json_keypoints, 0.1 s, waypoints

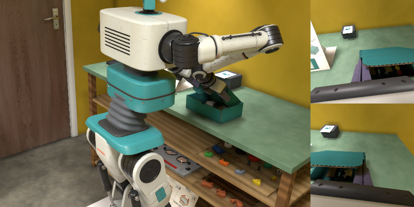R 452 -98 117, 76 1 -65, -3 -100 -5, 2. L 450 102 119, 76 1 -65, 6 -100 5, 2. Base. Camera -722 -1060 722, 57 72 -40, 79 -61 4
{"right": {"points": [360.7, -98.8, 195.3, 452.1, -86.7, 117.8, 451.4, -108.4, 116.6]}, "left": {"points": [359.0, 100.4, 196.5, 451.1, 90.8, 119.4, 449.8, 112.5, 118.3]}, "base": [0.0, 0.0, 0.000]}

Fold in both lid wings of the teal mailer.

{"right": {"points": [362.1, -98.4, 195.9, 453.2, -80.5, 118.0, 452.1, -114.2, 116.4]}, "left": {"points": [359.3, 101.1, 194.9, 450.4, 92.2, 116.6, 449.3, 112.2, 115.6]}}
